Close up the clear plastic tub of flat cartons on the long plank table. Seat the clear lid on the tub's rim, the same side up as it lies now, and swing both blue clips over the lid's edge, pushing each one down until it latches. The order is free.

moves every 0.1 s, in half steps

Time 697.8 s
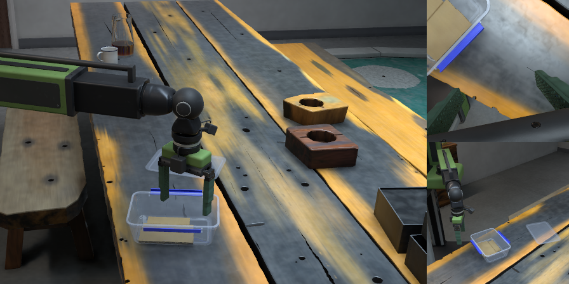C526 R499701559500600500587500450110e474634564

hold
R515500533500502496500
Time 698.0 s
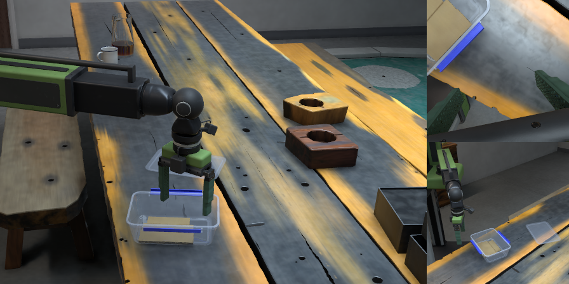C526 R499701559500600500587500450110e474634564

R536500583499506488500
R553498629500508482500
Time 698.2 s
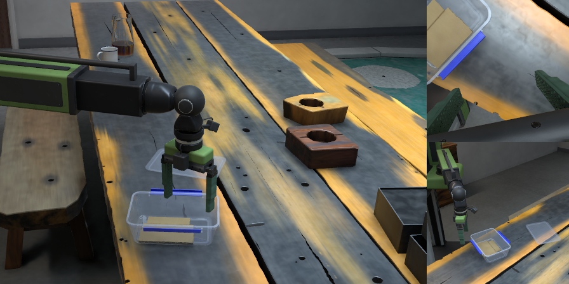C526 R502701565503600500586497449110e475634568

R560496659502510478500
R557494671504512476500
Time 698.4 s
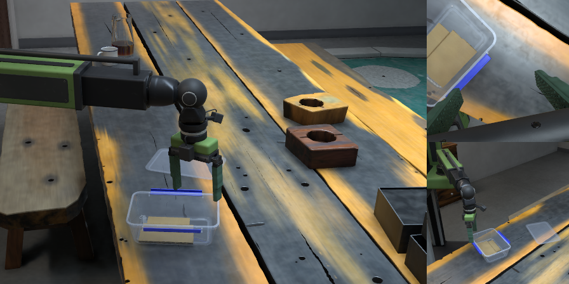C526 R507701578509600499584492446110e476634578

R552492676508512475500
R544490680510512475500
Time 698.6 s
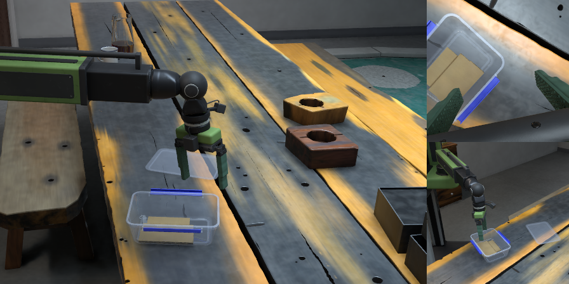C526 R511700591515599500581487443110e476634589

R537488683512510477500
R529486684514510477500
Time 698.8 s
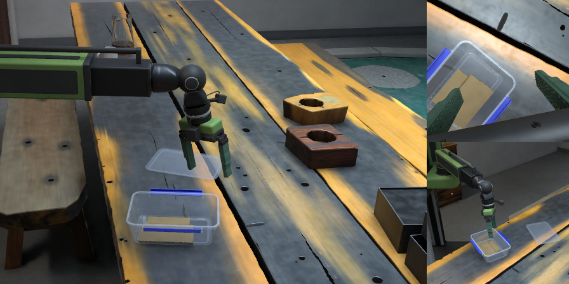C526 R514699606522598502579484441110e475634600

R521484685516510478500
R513482686518510478500
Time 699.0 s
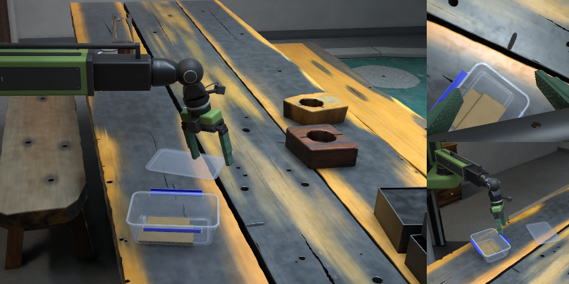C526 R515698620527596505576482438110e473634610

R505482686520510480500
R495480685522508480500
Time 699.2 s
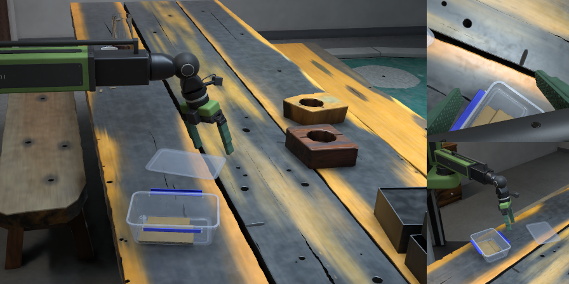C526 R516697634533594509573481435110e470634621

R487480686524508481500
R478476685526508483500
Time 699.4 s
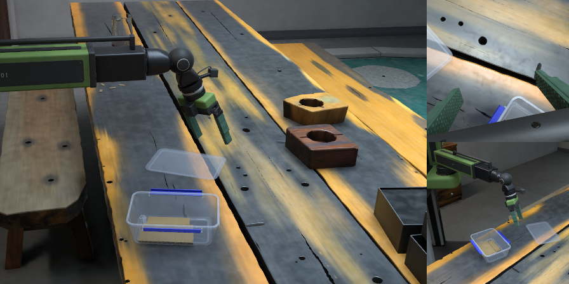C526 R515695649538592514571481432110e467634630

R472476684527506485500
R464474683529506487500
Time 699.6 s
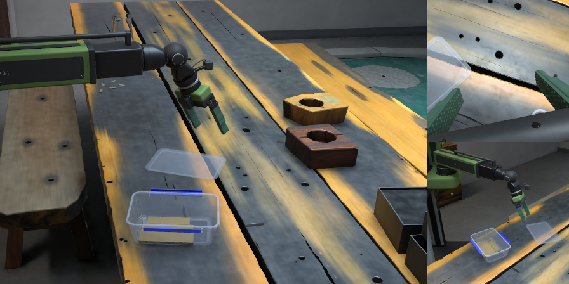C526 R513693663542589519569483429110e463634639

R458472681529506489500
R448472678531506491500
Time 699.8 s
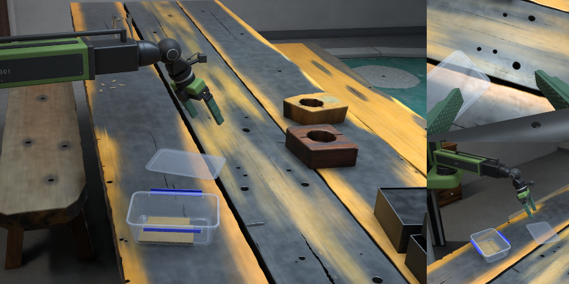C526 R509691677545586525567486427110e458634648

R441470677531504491500
R433468674531504493500
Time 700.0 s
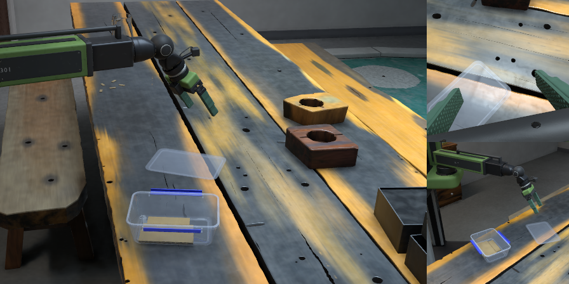C526 R505689691547583531565491425110e453634656

R427468670532504495500
R435472637528502497500
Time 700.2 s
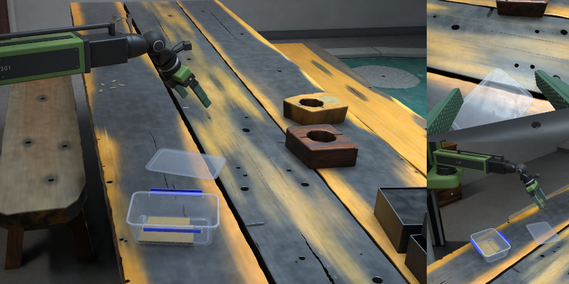C526 R499687704549579536564496423110e447634664

R456482587
hold
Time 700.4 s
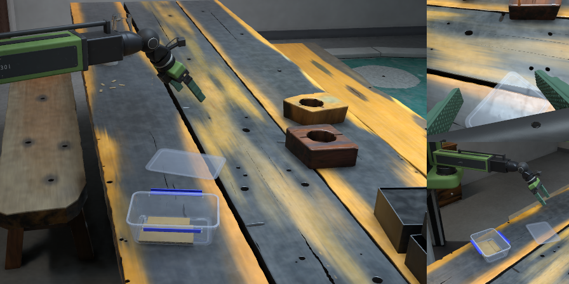C526 R496686711549577540564499423110e443634669

hold
hold
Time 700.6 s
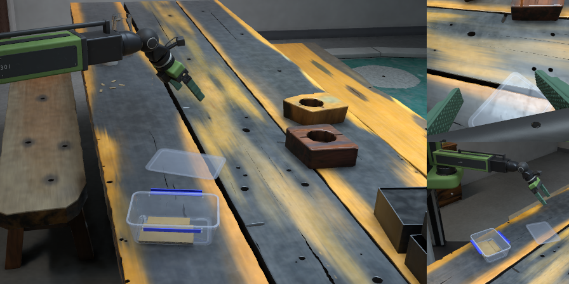C526 R495685712549577541564500423110e442634669

R500498502
hold
R500502500
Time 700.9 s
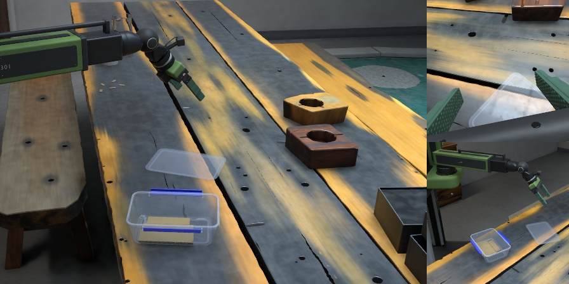C526 R495685712549577541564500423110e442634669

R500510500e500510500
R500520500e500520500
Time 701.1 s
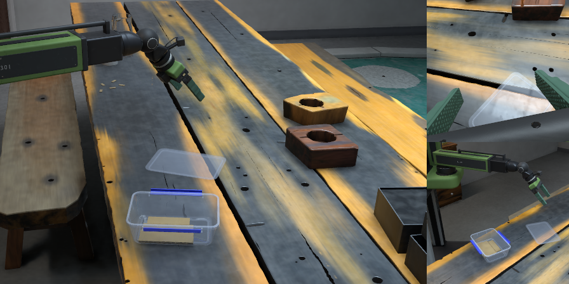C526 R495686712549577541564500423110e442634669

R500534500e498534500
R500546500e500546500
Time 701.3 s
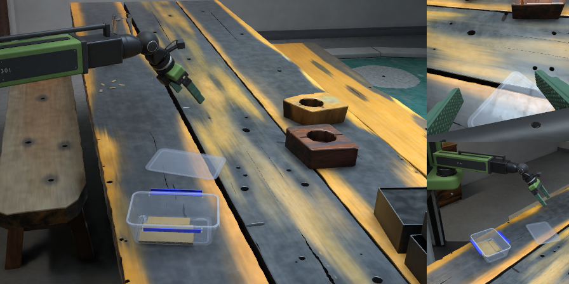C526 R495688712549577541564500423110e442636669

R500558500e502554502
R500570500e505560506
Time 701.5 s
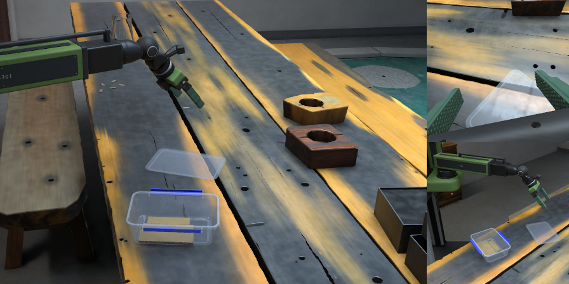C526 R495693712549577541564500423110e442640669

R500574500e507562505
R500574502e505562506
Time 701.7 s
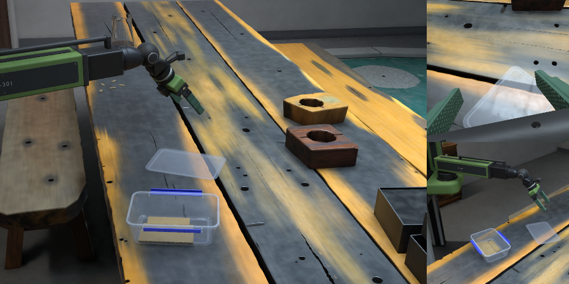C526 R495697712548577541564500423110e443645670

R500570502e502562504
R500570500e502562502
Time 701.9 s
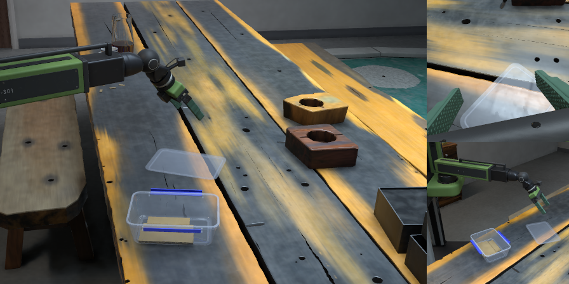C526 R495704712548578541564500423110e443650670

R500570500e500562502
R500568500e500562500
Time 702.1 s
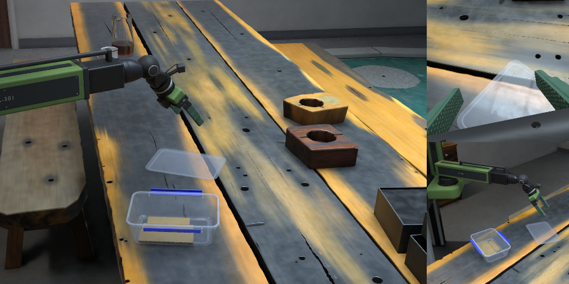C526 R495709712548578540564500423110e443655670

R500568500e500562500
R500568500e500562500
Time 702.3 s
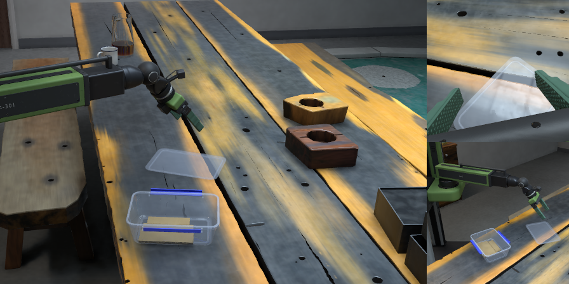C526 R495714712548578541564500423110e443660670

R500568500e500562500
R500570500e502562502
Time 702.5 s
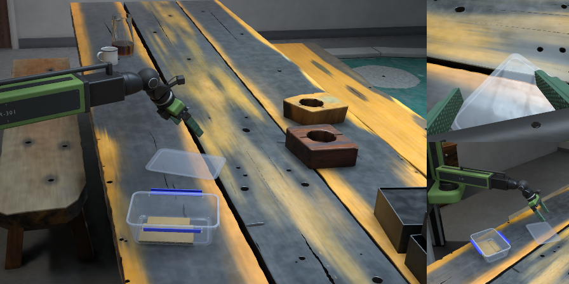C526 R495719712548578541564500423110e443665670

R500568500e500562502
R500570500e502562502
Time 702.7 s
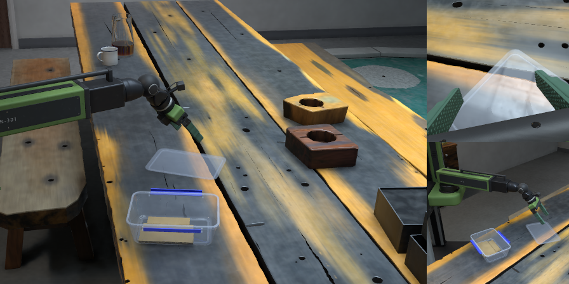C526 R495724712548578541564500423110e443670670

R500570500e502562502
R500570500e500562502
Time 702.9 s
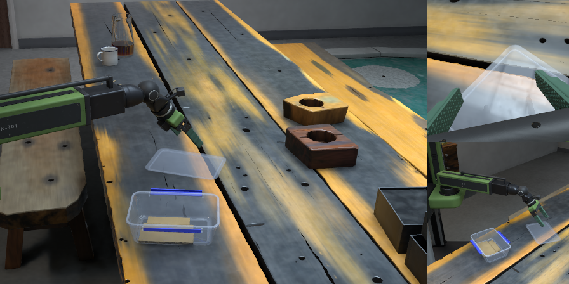C526 R495727712548578540564500423110e443675670

R500570500e500562502
R500568500e500562500
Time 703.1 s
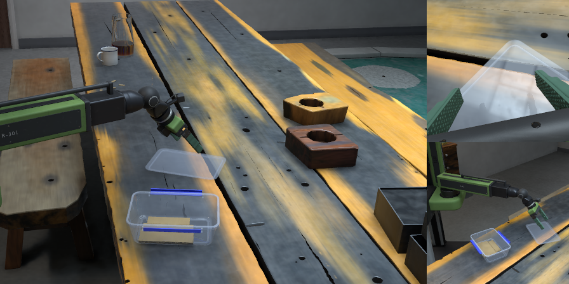C526 R495734712548578540564500423110e443680670

R500566500e500562500
R500564500e498562498
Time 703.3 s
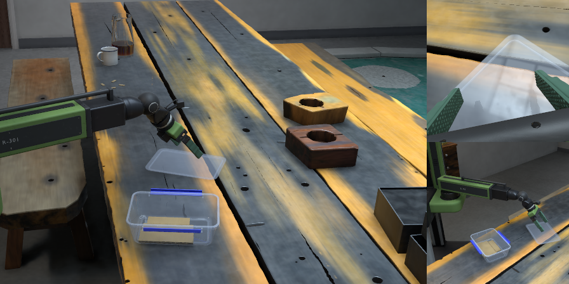C526 R495737712548578540564500423110e443685670

R500556500e494562497
R500544500e494550497
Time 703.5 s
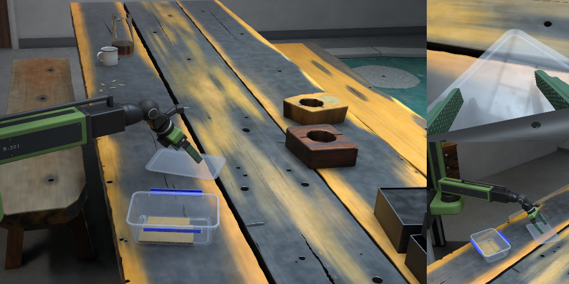C526 R495743712549577541564500423110e443690670

R500530500e496534498
hold
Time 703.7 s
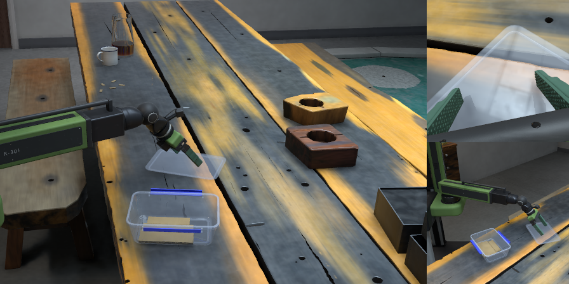C526 R495745712549577541564500423110e442694669

hold
hold
hold
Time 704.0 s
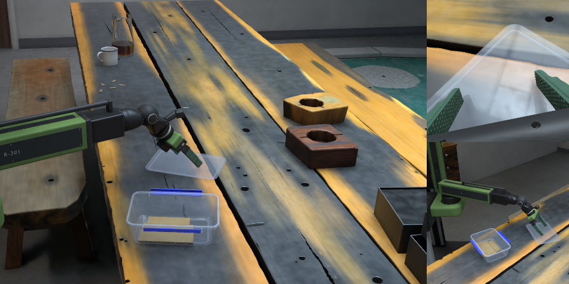C526 R495746712549577541564500423110e442694669

hold
R500502500
R500504500
R500506500
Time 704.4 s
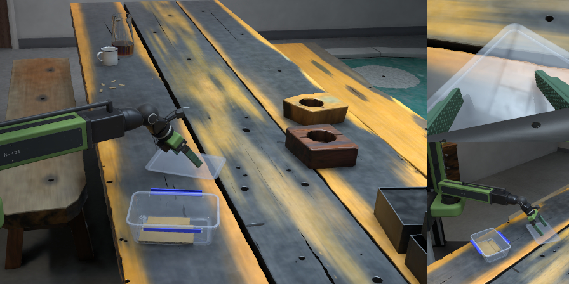C526 R495746712549577541564500423110e442694669

R500510500e500510500
R500510500e500512500
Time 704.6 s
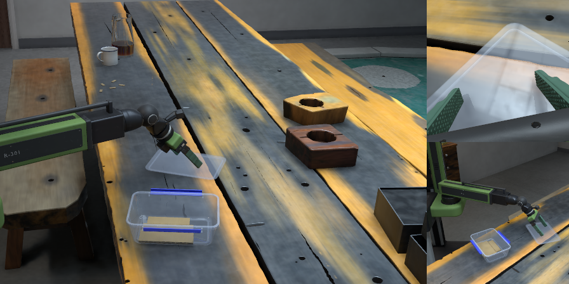C526 R495747712549577541564500423110e442695669

R500512500e500512500
Re500510500
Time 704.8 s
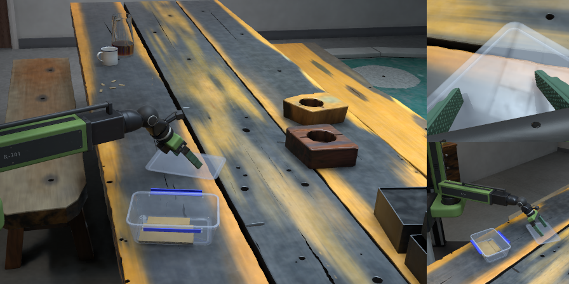C526 R495747712549577541564500423110e442696669

R500500500
hold
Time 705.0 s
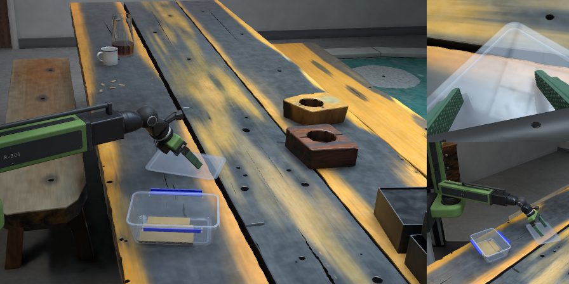C526 R495747712550576542564500423110e442696669

hold
hold
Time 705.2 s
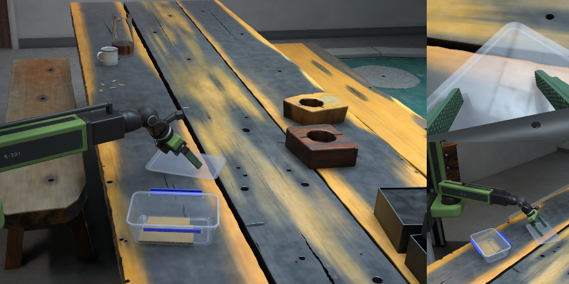C526 R495747712549577541564500423110e442696669

hold
R500502500
R496504502498498502500
R475504511498488502500
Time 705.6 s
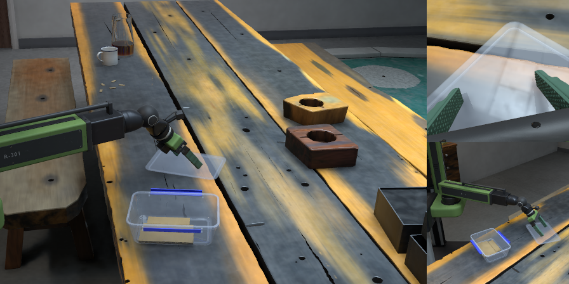C526 R495747712549577541564500423110e442696669

R450504519498474502500
R430504527498464502500
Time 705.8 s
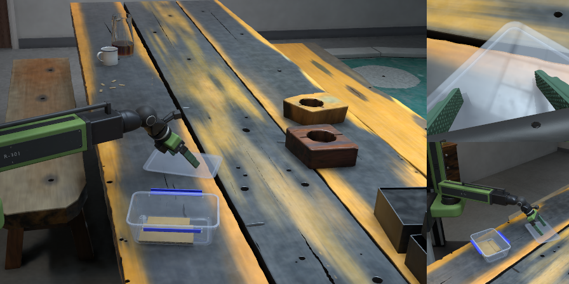C526 R493747713547577543568500426110e441696669

R421504530498460500500
R417504533498458500500
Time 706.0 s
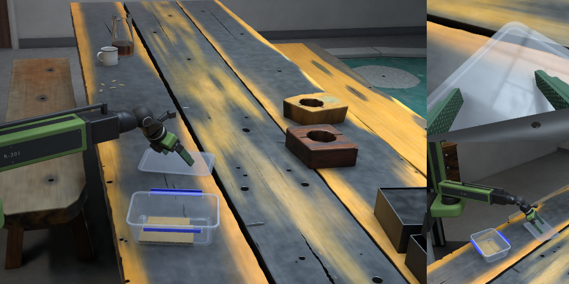C526 R485747716541577549577500436110e439696668

R415504533498456502500
R415504533498456502500
